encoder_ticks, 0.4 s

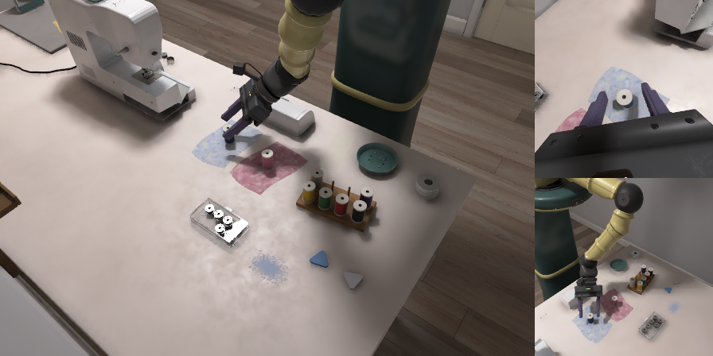R joints -14 98 -18 116 -151 60 45, 438 -157 805, 53 -52 -67, -71 -71 0, 60. Torso joints 897. Camera 991 435 1514, -50 -43 -75, -61 79 -4
1884,3159,1842,3367,327,2733,2562,60,897

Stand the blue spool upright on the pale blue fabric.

1860,3094,1842,3470,317,2763,2583,60,897
